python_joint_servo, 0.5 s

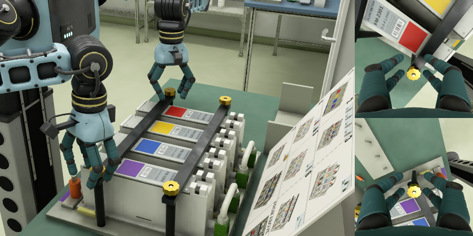R joints 37 87 -36 131 87 -96 -114, 345 -342 155, -3 -8 -100, -92 40 0, 39, tips 19 -28 131, 19 27 131, -19 27 131, -19 -28 131. L joints 79 31 -80 121 82 -94 120, 362 38 155, 4 -7 -100, -85 -53 0, 38, tips 19 27 131, 19 -27 131, -19 -28 131, -19 28 131. Torso joints 737. Base. Camera 710 -896 636, -29 82 -49, 94 35 3
right.servo_j([0.645, 1.520, -0.632, 2.285, 1.512, -1.682, -1.989])
right.gripper.move(0.039)
right.move_thumb(0.019, -0.028, 0.131)
right.move_index(0.019, 0.027, 0.131)
right.move_middle(-0.019, 0.027, 0.131)
right.move_ring(-0.019, -0.028, 0.131)
left.servo_j([1.387, 0.547, -1.402, 2.117, 1.430, -1.643, 2.101])
left.gripper.move(0.038)
left.move_thumb(0.019, 0.027, 0.131)
left.move_index(0.019, -0.027, 0.131)
left.move_middle(-0.019, -0.028, 0.131)
left.move_ring(-0.019, 0.028, 0.131)
torso.move(0.737)
base.move(0.000, 0.000, 0.000)

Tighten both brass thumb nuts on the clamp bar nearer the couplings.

right.servo_j([0.645, 1.526, -0.631, 2.283, 1.520, -1.680, -1.975])
right.gripper.move(0.017)
right.move_thumb(0.019, -0.016, 0.131)
right.move_index(0.019, 0.015, 0.131)
right.move_middle(-0.019, 0.016, 0.131)
right.move_ring(-0.019, -0.016, 0.131)
left.servo_j([1.386, 0.554, -1.402, 2.126, 1.427, -1.639, 2.082])
left.gripper.move(0.016)
left.move_thumb(0.019, 0.015, 0.131)
left.move_index(0.019, -0.015, 0.131)
left.move_middle(-0.019, -0.016, 0.131)
left.move_ring(-0.019, 0.015, 0.131)
